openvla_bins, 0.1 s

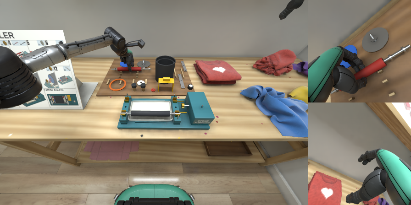R 327 -268 256, 9 18 98, 15 -97 17, 86, tips 15 -4 125, 24 97 126, 6 97 126, -10 40 66, -21 39 59. L -142 -209 624, -1 65 76, 1 76 -65, 18, tips 15 -30 124, 24 -62 126, 7 -63 125, -10 -40 61, -21 -39 55. Base. Head 0 34. Camera 374, 0 -65 -76

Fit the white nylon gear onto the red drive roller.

128 128 128 128 128 128 230 128 128 128 128 128 128 128 128 128 128 128 128 128 128 128 128 123 122 128 128 128 8 128 128 128 128 128 128 128 128 128 128 128 128 128 128 128 128 128 128 128 128
